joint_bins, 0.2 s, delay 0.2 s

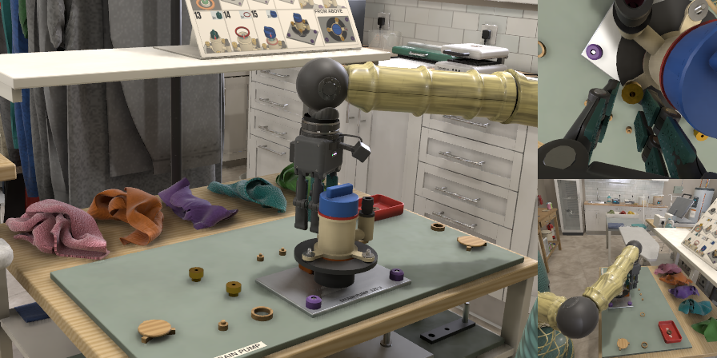R joints 120 53 75 109 -70 -94 -137, 679 -254 106, 0 0 -100, -19 98 0, 32. Torso joints 405. Camera -42 660 533, 64 -71 -30, -73 -68 3

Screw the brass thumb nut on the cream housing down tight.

134 129 120 128 130 131 199 33 128
